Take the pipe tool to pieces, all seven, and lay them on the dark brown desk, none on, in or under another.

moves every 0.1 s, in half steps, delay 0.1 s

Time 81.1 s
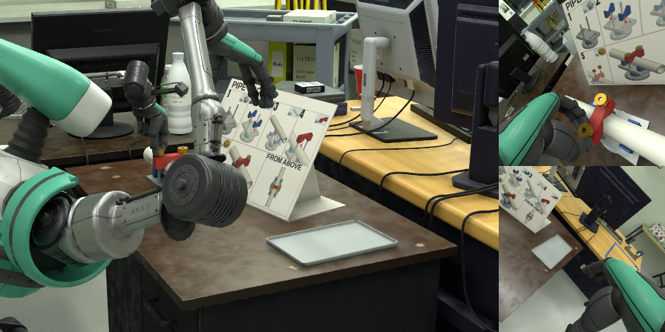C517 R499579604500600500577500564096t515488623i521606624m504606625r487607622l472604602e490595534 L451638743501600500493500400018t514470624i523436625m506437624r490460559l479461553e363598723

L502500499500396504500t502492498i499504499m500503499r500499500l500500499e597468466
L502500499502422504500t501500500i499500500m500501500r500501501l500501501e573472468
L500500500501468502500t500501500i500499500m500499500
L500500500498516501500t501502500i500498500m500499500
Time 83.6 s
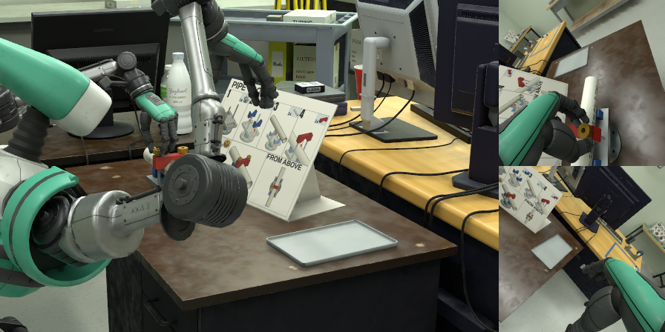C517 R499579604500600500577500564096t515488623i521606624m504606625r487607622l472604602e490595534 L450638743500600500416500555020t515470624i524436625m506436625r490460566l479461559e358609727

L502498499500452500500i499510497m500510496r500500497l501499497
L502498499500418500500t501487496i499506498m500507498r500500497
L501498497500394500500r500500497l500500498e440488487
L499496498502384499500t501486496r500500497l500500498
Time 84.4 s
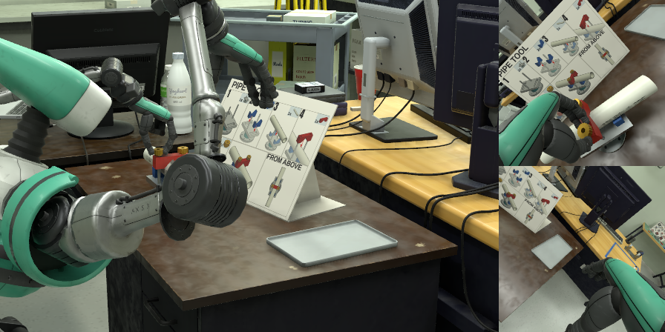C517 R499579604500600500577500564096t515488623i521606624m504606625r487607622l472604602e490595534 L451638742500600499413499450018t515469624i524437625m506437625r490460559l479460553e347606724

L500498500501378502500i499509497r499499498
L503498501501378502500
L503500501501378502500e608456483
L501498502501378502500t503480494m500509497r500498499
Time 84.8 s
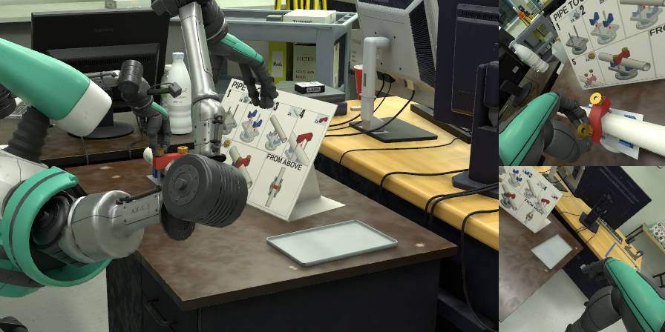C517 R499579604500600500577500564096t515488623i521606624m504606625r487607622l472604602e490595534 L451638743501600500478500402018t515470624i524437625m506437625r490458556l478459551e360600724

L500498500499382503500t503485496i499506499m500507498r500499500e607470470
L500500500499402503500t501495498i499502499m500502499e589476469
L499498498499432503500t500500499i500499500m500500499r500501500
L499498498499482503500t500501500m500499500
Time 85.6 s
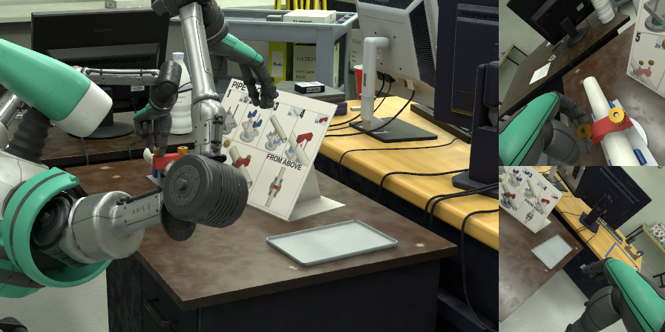C517 R499579604500600500577500564096t515488623i521606624m504606625r487607622l472604602e490595534 L451638743500600500534500406024t514473624i524435625m506434625r490458556l478459551e372593721

L499498498500620500500r500501503l500501503
L497498499499620498500i500498500r500501507l501502505
L498498501499620498500i500499501l501502504
L498500501499620498500m501500500l500500503
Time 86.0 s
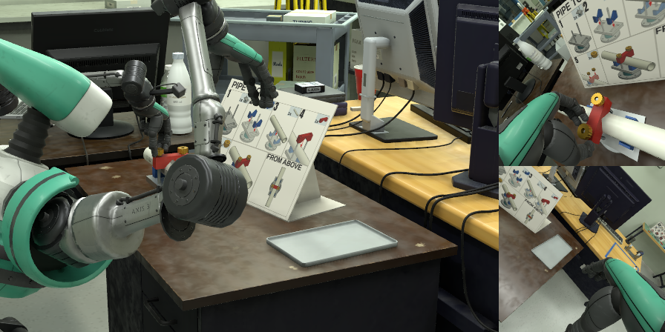C517 R499579604500600501577500564096t515488623i521606624m504606625r487607622l472604602e490595534 L451637742499600500463500407032t515477624i524430625m506429625r490460560l478460555e357599724

L500500500499620498500i499499500r500500503l500500503e451536502
L501498502499620498500t501495499i499502499m500503499
L499496503499618498500t500499501i500502500m500502500
L497502503497618499500t501499500m500501500
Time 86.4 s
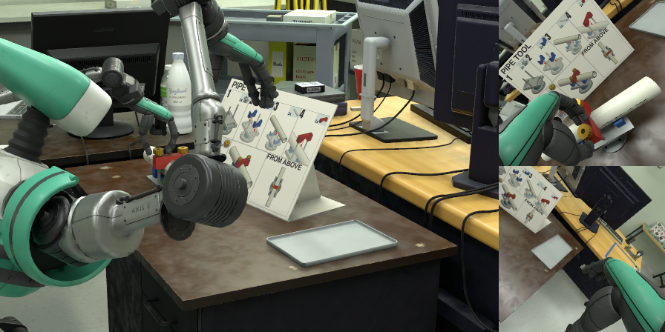C517 R499579604500600501577500564096t515488623i521606624m504606625r487607622l472604602e490594534 L451637742499600501407500464032t515476624i524430625m506429625r490460565l478461559e346607724

L499502503497616499500t501494499i500504499m500503499r500500498l501500498
L500500500497598499500t500497500i500503500m500504500r500500501l501500500e559502509
L501498497497570499500i500505500r500500501
L499498498497522499500t499504501i500503501m500503501r500500501l500500501
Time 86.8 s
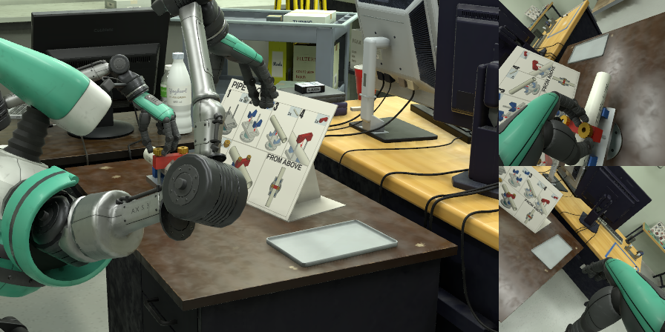C517 R499579604500600500577500564096t515488623i521606624m504606625r487607622l472604602e490595534 L451638743500600501408500539024t516472623i524434625m506433624r490460565l479461558e354610726

L500496500498474501500i500504500m500504500
L498496501500428500500t500494499i499502499m500502499r500500499
L499496498500398500500t501485497i499506498m500505498r500500497l500500497e441490489
L499498498500384500500t502478493i498509496m499508496
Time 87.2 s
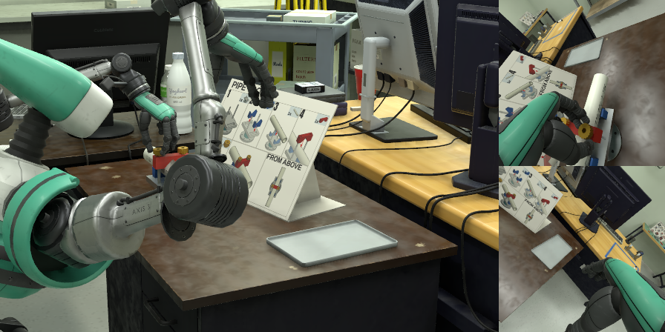C517 R499579604500600500577500564096t515488623i521606624m504606625r487607622l472604602e490595534 L451637743500600500405500531023t515474624i524436626m506436625r490460566l479461559e353610726

L501496497500384500500t503481494i498510497m499509496r500500497l501500497
L502496499500382500500t503481494i498511497m499510496r500500497l501499498
L502496499502380499500r500500497l501499498e524466496
L502496499502378499500r500500497l500500498
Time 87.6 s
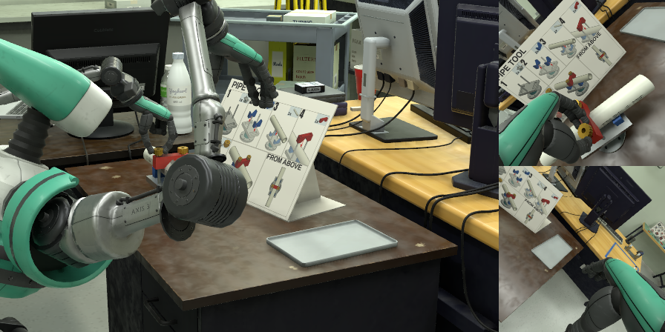C517 R499579604500600500577500564096t515488623i521606624m504606625r487607622l472604602e490595534 L451637742499600499411499454018t514470624i523437625m505437624r490460562l479461556e347607724

L502496499502378499500r500500497l500500498e576466499
L502498499501378502500
L502496499501378502500r500499497l500499498e605462486
L500496500501378502500e610458476
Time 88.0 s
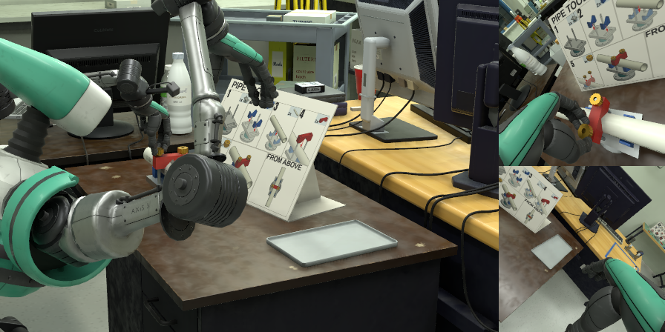C517 R499579604500600501577500564096t515488623i521606624m504606625r487607622l472604602e490594534 L451637743501600500475500403018t514470624i523437625m505437624r490460559l479460553e359600724

L500496500501380502500t503483495i499509497m501507497e604464469
L499496498499398503500t501493498i500503499m500503499r500500501e589466465
L499496498499424503500t501500500i500499500m500499500r500501501l500501501
L499496498499456503500t501501500i499498500e539486480
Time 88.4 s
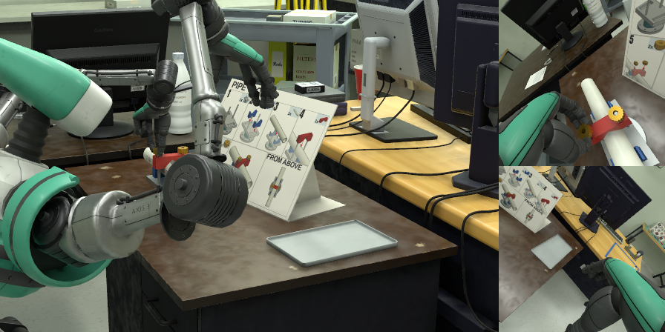C517 R499579604500600500577500564096t515488623i521606624m504606625r487607622l472604602e490595534 L451637743501600501551500414018t513470624i524438625m506437624r490459557l479459552e379593719

Lt501502500i499498500m500498500
Lt501502500i500498500m500498500
L499500498t500503500i500497500m500497500
Lt500502500m500499500
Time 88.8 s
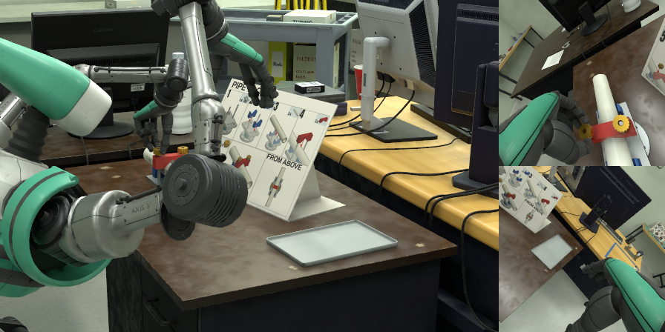C517 R499579604500600501577500564096t515488623i521606624m504606625r487607622l472604602e490594534 L451636743500600500567500426023t514473624i523435625m505434625r490460558l478460553e384591717

L502500499500508500500t500503500i500496500m500497500r500500502l500500502
L499498498500526500500t501503500i500496500m500497500r500500503l500500503
L497498499500554500500r500501503l500500503
L497498499500586500500m501498500r500500502l500500503e424502521
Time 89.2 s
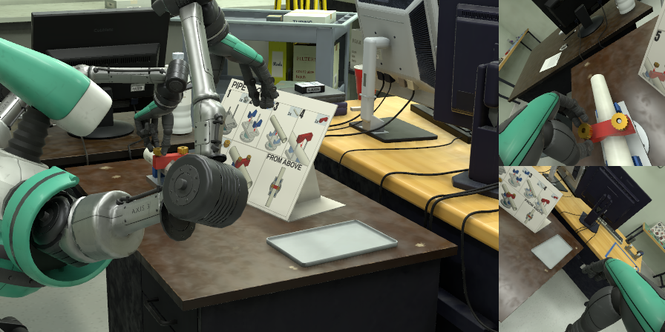C517 R499579604500600500577500564096t515488623i521606624m504606625r487607622l472604602e490595534 L452637743500600500561500421030t514476624i524431625m505431625r491460560l478460554e382591717

L497500499500610500500r500500502
L497502499499620498500r500500502
L497504499499620498500r500500502l500500502e397564530
L498502501499620498500r500500502
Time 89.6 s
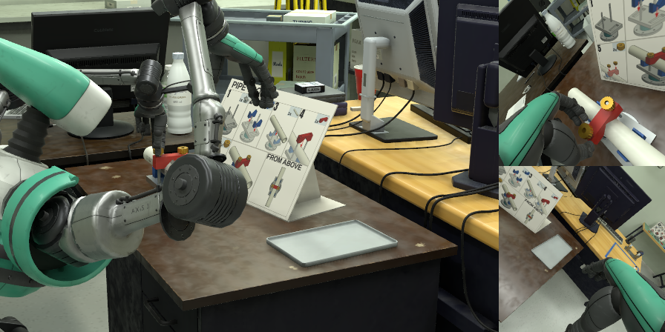C517 R499579604500600501577500564096t515488623i521606624m504606625r487607622l472604602e490595534 L451637742500600500497500400033t514477624i523429625m506429625r491461563l478460557e365594722

L498502501500620500500l501500501
L499498503499622498500r500499502l501501501
L498500501499620498500t501500500
L497500503499618498500t501493499i500503499m500503499r499499500l500501500
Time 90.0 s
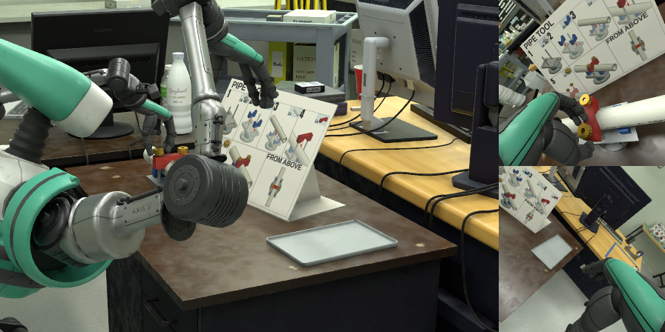C517 R499579604500600500577500564096t515488623i521606624m504606625r487607622l472604602e490595534 L451637742499600500424499435033t514477624i523429625m506429625r491460565l479460559e349606725

L499502503497616499500t501498500i500503500m500502500r499500501e509518505
L500500504497618499500t500497500i500502500r499500500
L501498502497612497500t500503501i500499501m500499501r500500501
L502500499497592497500t500498501i500504500m500504501e558504507
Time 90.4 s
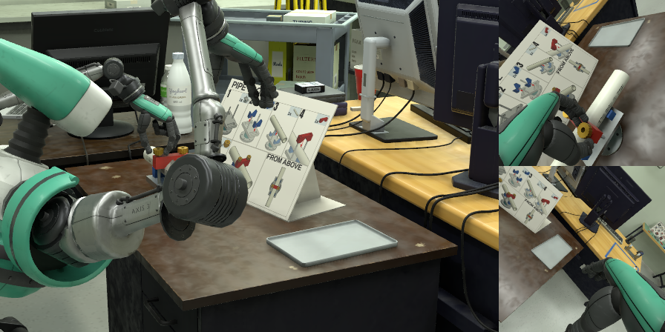C517 R499579604500600501577500564096t515488623i521606624m504606625r487607622l472604602e490595534 L450637743499600501400499510028t515474624i523432625m506431625r490460566l478461559e349610726

L502500499497562499500
Lt500495500i500506500m500505500
L499496498500500500500i500502500m500502500l500499500
L497494497500480500500t500492498i500503499m500504498r500500499
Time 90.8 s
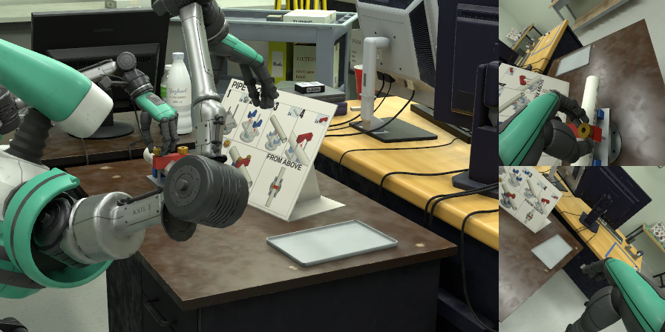C517 R499579604500600500577500564096t515488623i521606624m504606625r487607622l472604602e490595534 L451637743500600500415500553023t515472625i524435625m506435626r490460566l478461559e358611727

L497492499500460500500t501484495i499507497m499507497r500500497l501499498
L500494500500426500500t503479493i499509497m499510496e447492495
L499494498500396500500i498509497m499510496r500500497l501499497
L498494496502384499500i498510497m500510496r500500497
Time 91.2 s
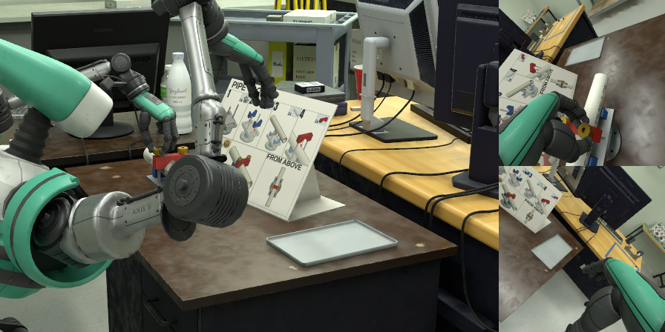C517 R499579604500600500577500564096t515488623i521606624m504606625r487607622l472604602e490595534 L450637743499600500404500528018t515469624i524436625m506436625r490460564l479460558e353611726

L500496496502384499500t502481494l500500498
L501496497500382500500r500500497l500500498e504472494
L501496497500380500500l500500498
L501496497502378499500
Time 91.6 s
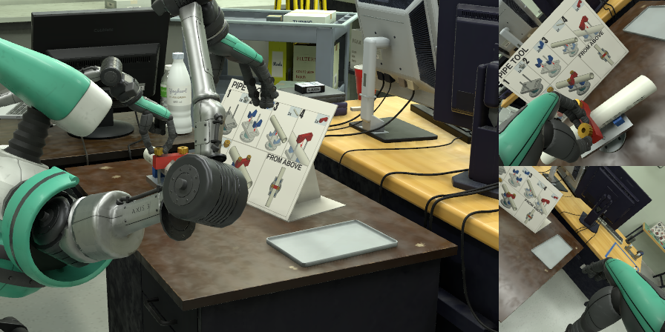C517 R499579604500600500577500564096t515488623i521606624m504606625r487607622l472604602e490595534 L451637742500600499413500451018t514469624i524437625m506437625r490460561l479460555e347608725

L502496499503378501500r500499497l500499498e579456496
L502496499501378502500
L502496499501378502500e606456484
L499496498501378502500t504480493r500499498l500499498
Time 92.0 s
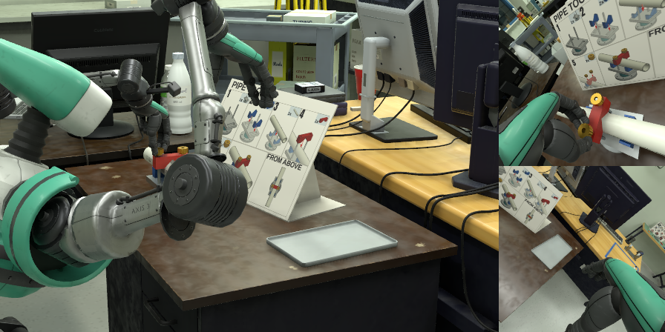C517 R499579604500600500577500564096t515488623i521606624m504606625r487607622l472604602e490595534 L451637742501600500478500403018t514469624i524437625m506437625r490459558l478459553e360600724

L499494498500382504500e604466469
L499498498500402504500e588468466
L501496497499426503500r500498499e565466465
L499496498501460502500
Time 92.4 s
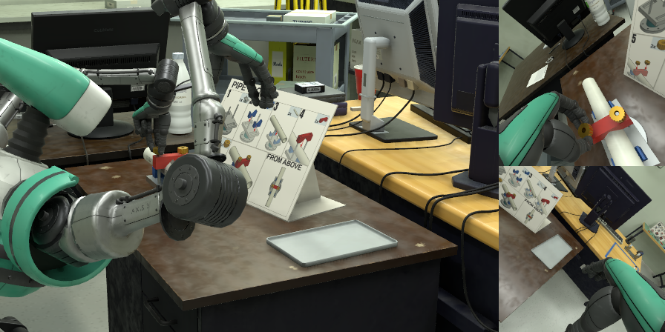C517 R499579604500600500577500564096t515488623i521606624m504606625r487607622l472604602e490595534 L451636743500600500552500415018t515469624i524437625m506437625r490458556l478458551e379593719

hold
hold
hold
L500498500
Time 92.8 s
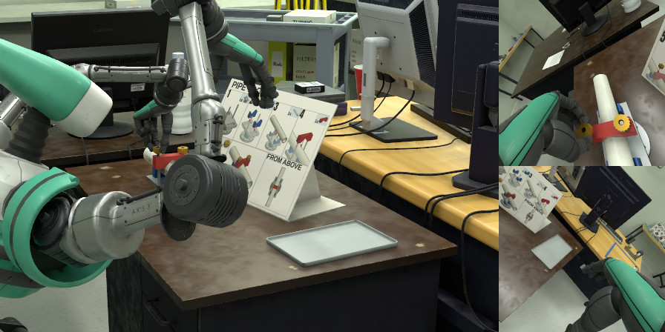C517 R499579604500600500577500564096t515488623i521606624m504606625r487607622l472604602e490595534 L451636743500600501567501426018t516469624i524436625m506437625r490457555l478458551e383591716

L500486500
L499470498500502500500
L494458481500510500500e485476491
L487458460500522500500e471470493
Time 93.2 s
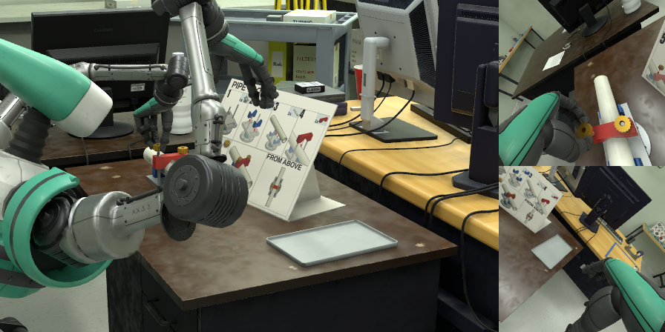C517 R499579604500600500577500564096t515488623i521606624m504606625r487607622l472604602e490595534 L451634743499600501566501425018t516469624i524436625m506437625r490457555l478458551e384590716

L478486435500532500500e455480502
L473522420500538500500e448498512
L471558423498540501500e449512518
L471574434498542501500e454520520
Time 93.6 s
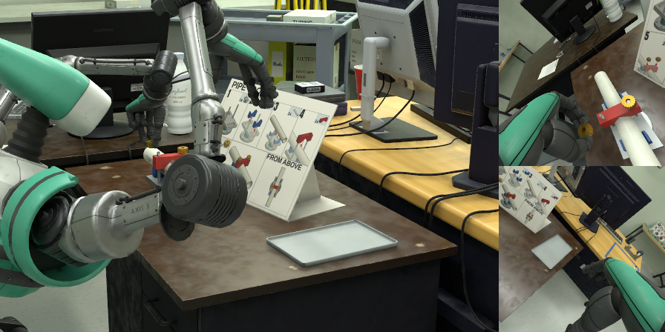C517 R499579604500600501577500564096t515488623i521606624m504606625r487607622l472604602e490595534 L448631731500600501550501414018t516469624i524436625m506437625r490457555l478458551e376586716

L477592447498542501500t501481494i498511497m500509497e464528522
L485604456498540501500e475534522
L491608469498540501500e483538521
L494604481498538501500e485540520
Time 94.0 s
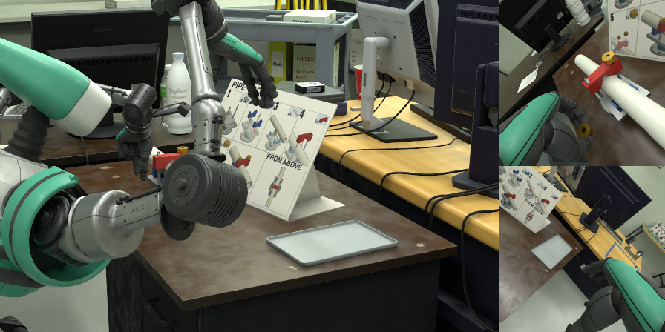C517 R499579604500600501577500564096t515488623i521606624m504606625r487607622l472604602e490594534 L444648720500600501524501403018t515469624i524436625m506437625r490457555l478458551e369591720

L498586490499532498500e485532515
L498570495499526498500e490526511
L499548498
L500528500500506500500
